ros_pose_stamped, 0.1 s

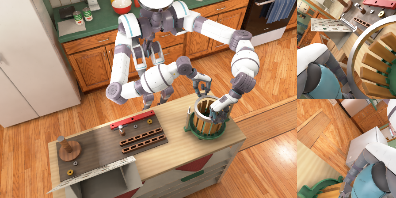R 694 64 219, 34 -4 -94, 12 99 0, 7, tips 21 39 153, 23 77 154, 9 55 79. L 903 43 225, 34 -4 -94, 12 99 1, 8, tips 22 -38 153, 24 -77 154, 9 -56 78. Base. Camera 1396 -500 1252, -60 18 -78, 36 93 -6
right_pose: {position: {x: 0.6937, y: 0.0637, z: 0.2187}, orientation: {x: 0.061, y: 0.983, z: -0.009, w: 0.174}}
right_gripper: {position: 0.0070}
right_thumb: {thumb_x: 0.0214, thumb_y: 0.0387, thumb_z: 0.1528}
right_index: {index_x: 0.0235, index_y: 0.0773, index_z: 0.1545}
right_middle: {middle_x: 0.0088, middle_y: 0.0550, middle_z: 0.0788}
left_pose: {position: {x: 0.9035, y: 0.0428, z: 0.2247}, orientation: {x: 0.062, y: 0.983, z: -0.008, w: 0.173}}
left_gripper: {position: 0.0076}
left_thumb: {thumb_x: 0.0220, thumb_y: -0.0385, thumb_z: 0.1528}
left_index: {index_x: 0.0235, index_y: -0.0773, index_z: 0.1543}
left_middle: {middle_x: 0.0088, middle_y: -0.0557, middle_z: 0.0782}
base: {forward: 0.0000, left: 0.0000, turn_left: 0.000}

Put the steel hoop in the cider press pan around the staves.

right_pose: {position: {x: 0.6951, y: 0.0674, z: 0.2176}, orientation: {x: 0.070, y: 0.983, z: -0.011, w: 0.168}}
right_gripper: {position: 0.0000}
right_thumb: {thumb_x: 0.0226, thumb_y: 0.0553, thumb_z: 0.1479}
right_index: {index_x: 0.0264, index_y: 0.0613, index_z: 0.1498}
right_middle: {middle_x: 0.0088, middle_y: 0.0550, middle_z: 0.0787}
left_pose: {position: {x: 0.9039, y: 0.0434, z: 0.2207}, orientation: {x: 0.070, y: 0.983, z: -0.011, w: 0.167}}
left_gripper: {position: 0.0000}
left_thumb: {thumb_x: 0.0227, thumb_y: -0.0541, thumb_z: 0.1480}
left_index: {index_x: 0.0265, index_y: -0.0614, index_z: 0.1493}
base: {forward: 0.0002, left: 0.0001, turn_left: 0.000}
